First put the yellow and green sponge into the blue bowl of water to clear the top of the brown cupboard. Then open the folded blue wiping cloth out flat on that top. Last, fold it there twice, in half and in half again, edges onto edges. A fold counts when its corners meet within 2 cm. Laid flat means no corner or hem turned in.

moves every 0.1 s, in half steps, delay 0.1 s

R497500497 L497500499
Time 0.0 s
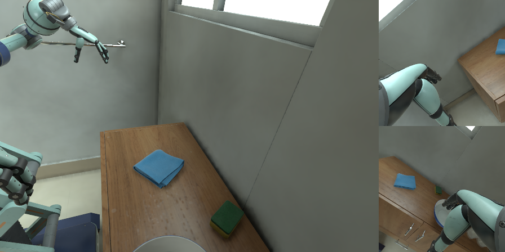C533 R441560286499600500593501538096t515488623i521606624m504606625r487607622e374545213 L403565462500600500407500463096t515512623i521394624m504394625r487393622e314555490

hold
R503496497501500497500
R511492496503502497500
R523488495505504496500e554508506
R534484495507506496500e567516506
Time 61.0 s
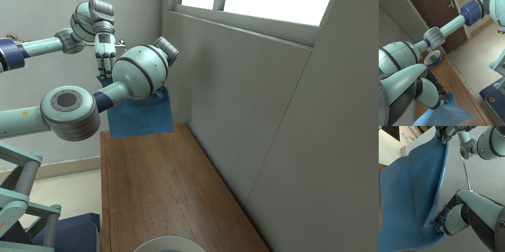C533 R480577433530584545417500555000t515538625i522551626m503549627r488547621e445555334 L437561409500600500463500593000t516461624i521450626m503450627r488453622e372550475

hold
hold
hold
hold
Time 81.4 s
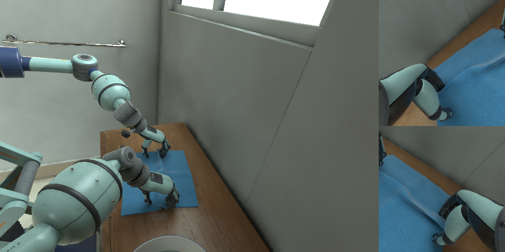C533 R494635343500600500597500523041t515516624i521573626m504573625r488573622e442576258 L484633395501600500403501477046t515485624i521424625m504424625r488429622e399568446

Rt500505500i500494500m500495500r500494500 Lt500495500i500505500m500504501r500505500
Rt500505500i500494500m500495500 Lt500495500i500505500m500504501r500505500
Rt500505500i500494500m500495500r500496500 Lt500495500i500505500m500504500r500505500
Rt500505500i500494500m500495500r500495500 Lt500495500i500505500m500505500r500505500
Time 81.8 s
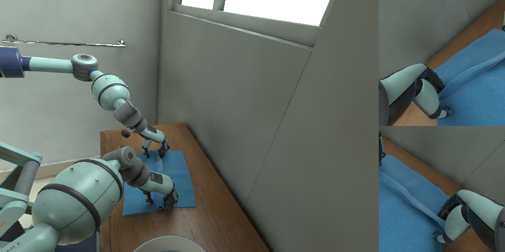C533 R494635343500600500597500523030t515521625i521566626m504566625r488566622e442576258 L484633395501600500403501477038t515481624i521429625m504428625r488435622e399568446

Rt500506500i500494500m500495500r500495500 Lt500495500i500505500m500505500r500505500
Rt500506500i500493500m500495500r500495500 Lt500495500i500506500m500505500r500506500
R500502500t500507500m500495500r500495500 Lt500495500i500506500m500505500
Rt500507500m500495500r500496500 Lt501494500i500507500m500505500
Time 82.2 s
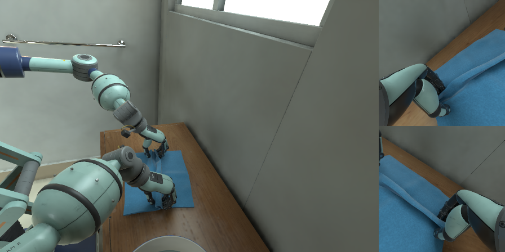C533 R494634343500600500597500523019t515526625i521559626m504561626r488560622e442576258 L484633395501600500403501477029t514478624i521433626m504433625r488441622e399568446

Rt500507499 Lt501494500i500507499m500505500
Rt500508499 Lt501495500i500508499m500505500
R497498499t501505499i500498499r500498500 L494500500t500495500m500505500
R492478496t502516495i499490497m500495498r500495500 L489480499t500494500i500504500m500505500
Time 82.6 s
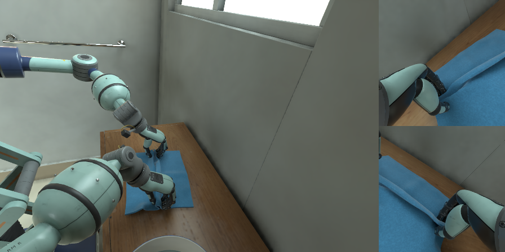C533 R495634343500600500597500523011t515531625i521557626m504558626r488557622e442576258 L484633395500600500403500477018t515473625i521440626m504439625r488443622e399568446

R486452496t503526490i499484494m500492496r500493500 L485456499t500494500
R477426493t503524490i499485494m500493496 L475428495t500494500e498466507
R465414490t502520492i499488495m500494497 L464416493t500497499i500502499r500501500e497458511
R452418488t501516494i498490496m500495498e504482505 L453416490t501485495i499510497m500505498r500505500e490458516
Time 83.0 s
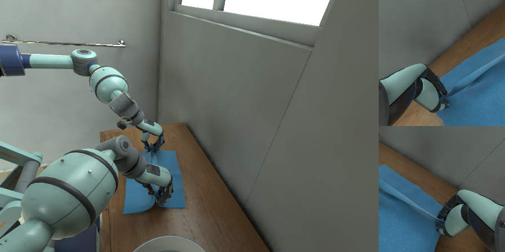C533 R491624342500600500597500523002t516538623i522553625m504555624r488550622e441572256 L481623394500600500403500477010t515468625i521443626m504443626r488443622e398563448

R441430485t501514496i498491497m500496499r500499500e497478490 L441428487t502474490i499516494m500509496r500507500
R432438484t501511496i499492497e494474489 L432436484
R431442482t501509497i499493497m500497499r500499500e494474487 L429442483t502480493i499512496m500506498
R438458484t500506498i499494498r500498500 L438458484t501484494i499510496m501505498r500502500
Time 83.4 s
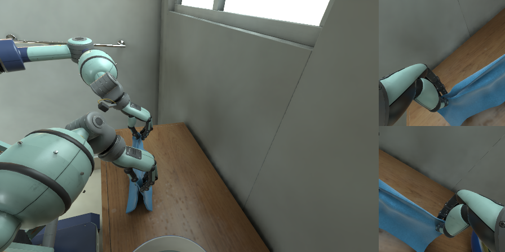C533 R479609339500600500597500523002t516537624i521554625m504555625r488549622e439566251 L469608392500600500403501477004t516464624i521445625m504445625r488450622e394553453

R454470488t500505499i499495499m500498500 L454470488t501487496i499509497m501504499
R477480495t500503500i500496499 L477480495t500490497i500507498r500502500
Lt500492498i500506498m500503499
Rt500503499 Lt500493498i500505498
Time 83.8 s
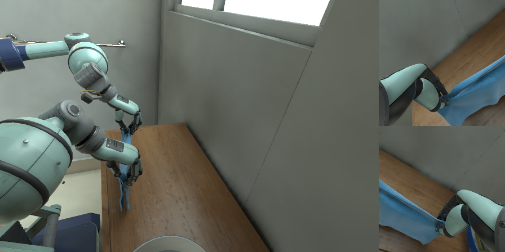C533 R471604337500600500597500523004t515536624i521554626m503555626r488548622e437563248 L461603390500600500403500477005t516465625i521445626m504445625r488451622e392549456

Ri500496499 Lt499494498m500502499
Rt500502499 Lt499495499i499504499
Ri500497499 Li499503499
R497498499 Lt499496499
